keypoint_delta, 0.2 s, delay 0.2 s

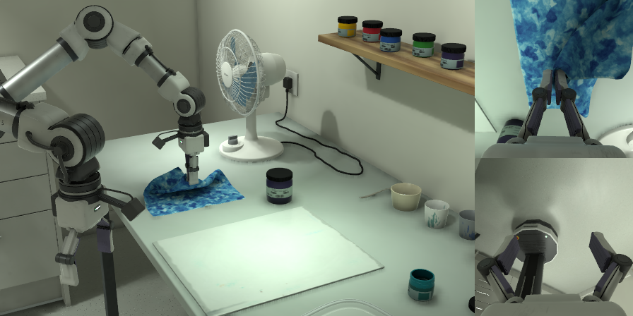R -249 569 952, -1 100 0, -33 -1 -94, 96. L -135 743 1705, -1 100 0, -39 -1 92, 4. Camera 806, -1 37 93, 100 2 0

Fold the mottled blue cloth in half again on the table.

R499499501500499500500499500 L499500503503501493499501501
